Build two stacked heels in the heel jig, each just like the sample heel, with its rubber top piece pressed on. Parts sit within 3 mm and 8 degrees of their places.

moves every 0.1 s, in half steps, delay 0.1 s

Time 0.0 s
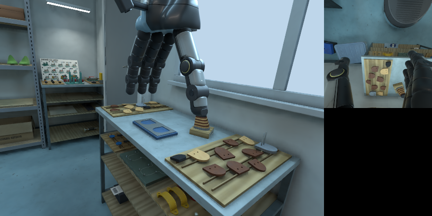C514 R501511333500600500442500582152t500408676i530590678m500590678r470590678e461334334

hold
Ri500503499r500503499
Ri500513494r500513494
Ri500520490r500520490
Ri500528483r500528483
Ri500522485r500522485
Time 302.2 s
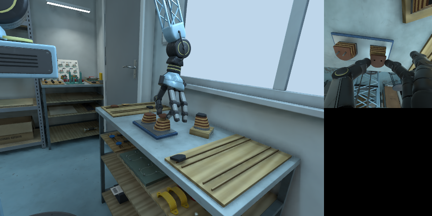C514 R505550432486598486565499424037t500468676i530595676m500529678r470606672e466379423

hold
R501502498
R500504500
R498504499
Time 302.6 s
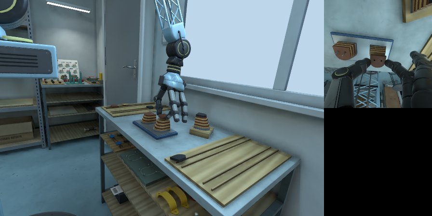C514 R505550431486598486565498424037t500468676i530595676m500529678r470606672e466379423

R498504499
R500504500
R500504500
R501506498
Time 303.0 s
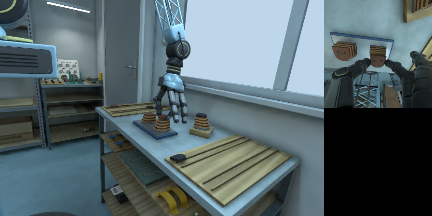C514 R505551431486598486565499424037t500468676i530595676m500529678r470606672e466380423

R501506498
R500506500
R500506500
R500504500
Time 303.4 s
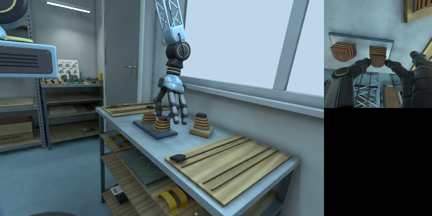C514 R505553431486598486565499424037t500468676i530595676m500529678r470606672e467381423

hold
hold
Rt500505498m500493498r500502499
Rt500502500m500498500r500501500
Rt500499500m500501500
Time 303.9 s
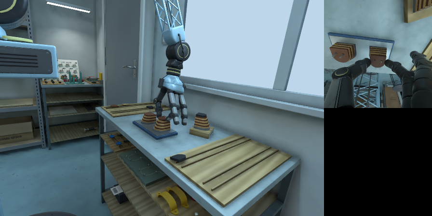C514 R505553431486598486565499424037t500468676i530595676m500529678r470606671e467381424

hold
Rt500499500
Rt500499500m500501500
Rt500497500m500503500
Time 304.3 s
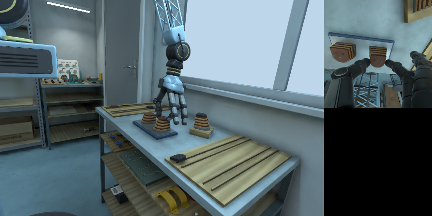C514 R505553431486598486565499424040t500467676i530595676m500530678r470605672e467381424

Rt500496500i500510495m500505500r500507496
Rt500496500i500519489r500507495
Ri500520488r500513490
Ri500518488r500514489
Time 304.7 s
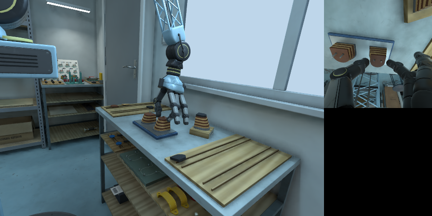C514 R505553431486598486565498424048t500463676i530607670m500535678r470610668e467381424

Ri500511492r500511491
Ri500508494r500507494
Ri500505496
hold
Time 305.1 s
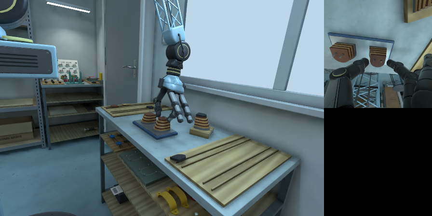C514 R505553431486598486565498424049t500462676i530624658m500535678r470624658e467381424

Rr500501499
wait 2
R501492498
R501484496500502500500
R501472490502506499500
R503464482503510497500
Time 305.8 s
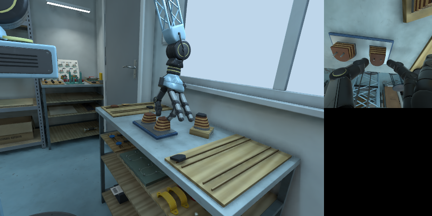C514 R505551431486598486565498424050t500462676i530625657m500535678r470624657e466380423

R508464471504520495500
R508472463504526493500
R510482457504530493500
R510490455503532490500
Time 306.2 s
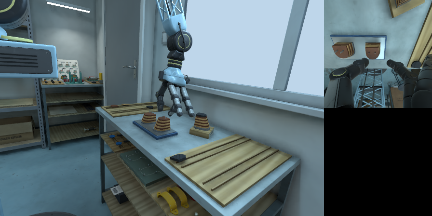C514 R507544425488599491554498416050t500462676i530625657m500535678r470624657e463374416

R508498457503532490500
R508502457501532490500
R510504457501532490500
R509504459501532488500
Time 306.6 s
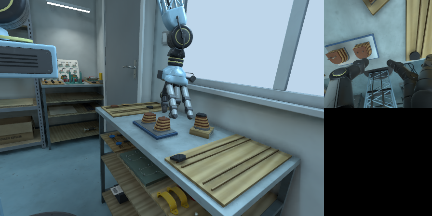C514 R509543416494600495531497405050t500462676i530625657m500535678r470624657e462371411

R508504457499532487500
R506504456499532489500
R505504458501532490500
R504506455501532490500
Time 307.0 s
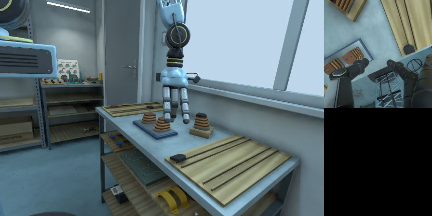C514 R511544406501600496506496400050t500462676i530625657m500535678r470624657e463370409

R503506457501532488500
R505506460499532487500
R506506462499532489500
R506508464498532491500
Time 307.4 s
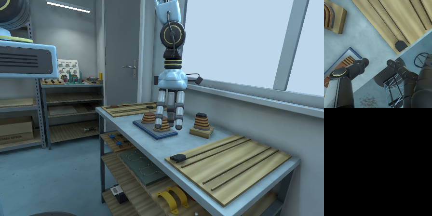C514 R512546397508600496481497402050t500462676i530625657m500535678r470624657e464369405

R506510464496530491500
R505510466494530490500
R502510469492532490500
R502510469492532490500
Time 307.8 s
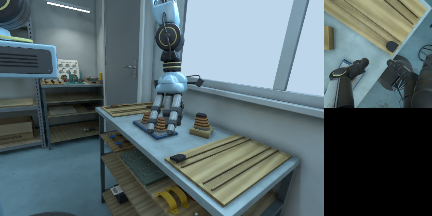C514 R514548389514599491458497409050t500462676i530625657m500535678r470624657e465371406

R502512469494532492500
R502514469494532492500
R504518470494528492500
R504524472494524492500
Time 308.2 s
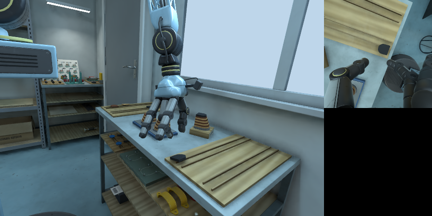C514 R514550382517597483437497423050t500462676i530625657m500535678r470624657e467375413

R507534475495518495500
R508542479497510497500
R506536485
R503524490
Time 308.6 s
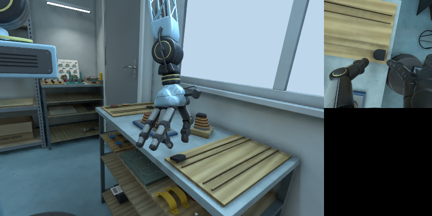C514 R516557376518596477427497432050t500462676i530625657m500535678r470624657e473382414

R501510496
hold
hold
hold
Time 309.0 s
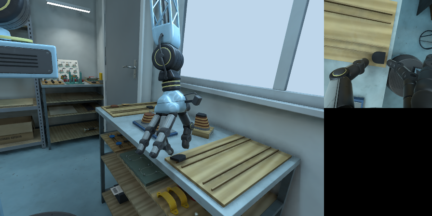C514 R516561375518596477427497432050t500462676i530625657m500535678r470624657e477384412

R500502500
R501506498
R501508496
R503508497
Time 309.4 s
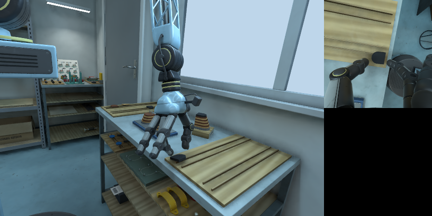C514 R516561375518596477427497432050t500462676i530625657m500535678r470624657e478384412

R503510497
R503512497
R504512495
R501510496
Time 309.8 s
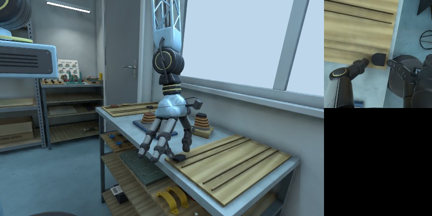C514 R517564374518596477427498432050t500462676i530625657m500535678r470624657e480386410

R501510496
R501510496
R501508498
hold
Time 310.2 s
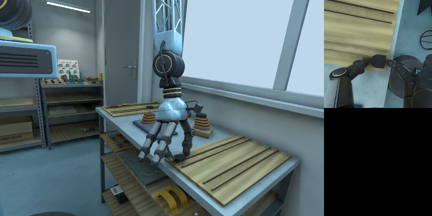C514 R517566373518596477427497432050t500462676i530625657m500535678r470624657e482388408

hold
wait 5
Rt500501500m500498500
R500500500499502502500t500505500m500495500
hold
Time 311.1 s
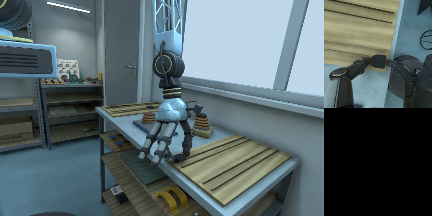C514 R517566373518596477427498432049t500463676i530625657m500535678r470624657e483388408

R500500500500500500500t500505500m500495500
Rt500505500m500495500
Rt500501500m500499500
Rt500503499m500496499r500499501
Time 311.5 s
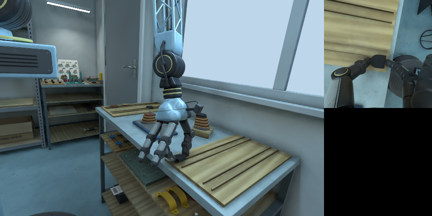C514 R517566373517596477426497433040t500467676i530625657m500530678r470624657e483388408

Rt500505498i500496503m500491497r500493506
Rt500507498i500491507m500489497
Rm500489497r500492506
Ri500492506r500492506
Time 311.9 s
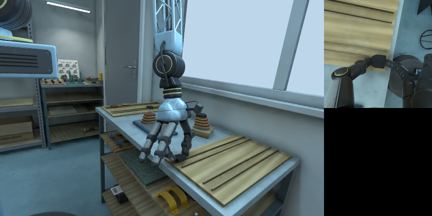C514 R517566373517596477426497433038t500468675i530620661m500529678r470620661e483388408

Ri500492506r500492506
Ri500492505r500492505
Ri500492505r500492505
R499492502i500492505r500492505
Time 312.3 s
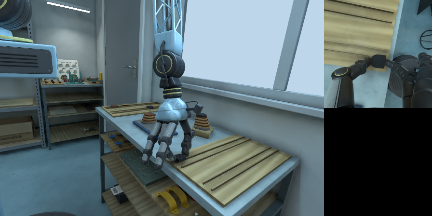C514 R517566373517596477426497433038t500468675i530611668m500529678r470611668e482388408

R498482506500498500500i500492505r500492505
R497470510500494500500i500492505m500492498r500492505
R495464511499488502500t500504500i500495503m500496500r500495502
R494466513501478502500t500504500i500497501m500496500
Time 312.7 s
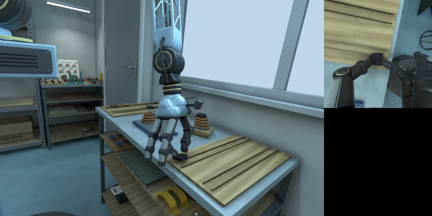C514 R517562375518596478428497431024t500473674i530601674m500520675r470601674e479385410

R500502500500500500500t500499502i500525482m500503503r500526482
Rt500501501i500526482m500501502
Rt500502501m500499502
Rt500504500m500496500
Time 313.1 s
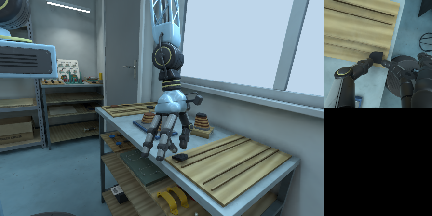C514 R517561375518596478430497429023t500474675i530617663m500520678r470618663e477383410

Rt500504500m500495500
Rt500504500m500495500
Rt500504500m500496500
Rt500504500m500495500
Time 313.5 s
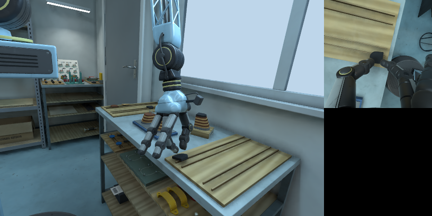C514 R517561375518596478430497429014t500478675i530624657m500515678r470625657e477383410

Rt500504500m500495500
Rt500504500m500495500
Rt500504500m500495500
Rt500504500
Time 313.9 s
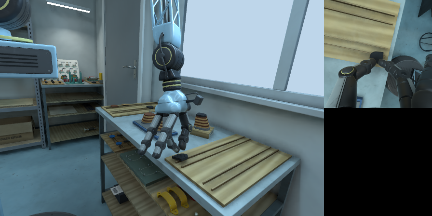C514 R517560375518596478430497429004t500483675i530624657m500510678r470625657e477383410

Rt500498500m500507500
R501498498502502501500t500494501m500512500
R501500498503502503500t500490500m500514500
R502500499505504504500t500489500m500513500
